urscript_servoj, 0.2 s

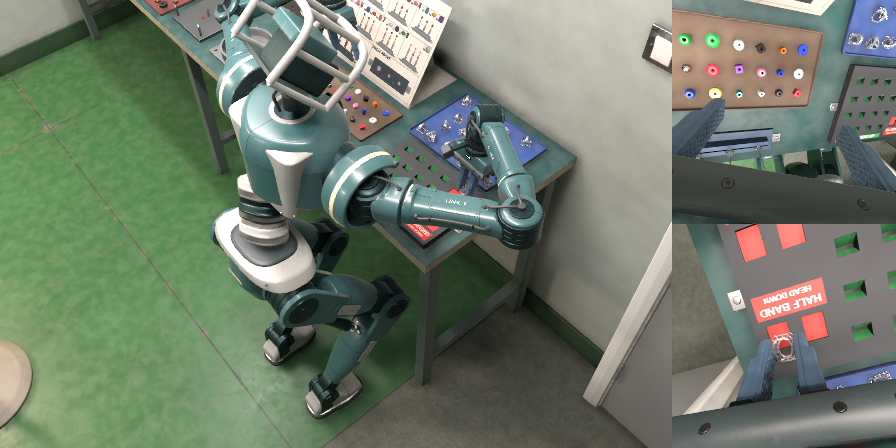R joints 97 62 -95 122 -76 95 -116, 338 -241 70, -20 1 -98, 6 100 -1, 20. L joints 83 68 -55 118 -66 101 -130, 360 243 198, -1 -33 -94, -10 -94 33, 110. Torso joints 264. Base. Camera -522 -972 1343, 34 52 -78, 79 -61 -7
servoj([1.6848, 1.0756, -1.6525, 2.1297, -1.3344, 1.6532, -2.0225]) # right
rq_move(208) # right
servoj([1.4487, 1.1820, -0.9512, 2.0549, -1.1443, 1.7673, -2.2634]) # left
rq_move(0) # left
set_torso([0.264])
set_base([0.000, 0.000, 0.0000])

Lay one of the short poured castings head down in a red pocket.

servoj([1.6695, 1.0810, -1.6568, 2.1353, -1.3477, 1.6582, -2.0962]) # right
rq_move(218) # right
